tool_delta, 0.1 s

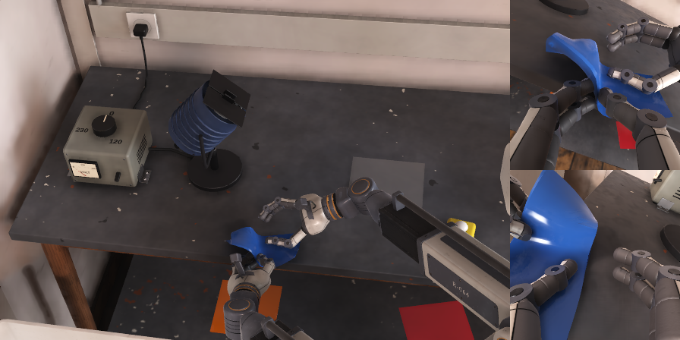R -48 1430 1163, -90 43 2, -14 -33 93, 39, tips 0 -28 145, 12 28 146, -12 28 146. L -81 1429 1071, 10 43 90, 96 -29 4, 0, tips 0 11 147, 12 -7 149, -12 -6 148. Camera 1453, -4 73 69, 100 6 0

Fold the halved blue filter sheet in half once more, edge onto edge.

R497500502500499499504t500497500i500500500m500500500 L500503499499500520500t500492497i500507497m500506498
